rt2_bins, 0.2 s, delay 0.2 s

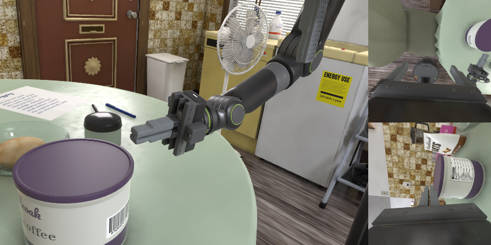R 617 -323 157, 100 -10 -1, -3 -18 -98, 3. L 620 -19 344, 0 0 -100, 0 -100 0, 110. Camera 928 44 386, -69 -61 -39, -69 72 10

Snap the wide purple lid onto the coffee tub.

0 134 128 132 105 138 134 255 128 128 128 128 128 128 0
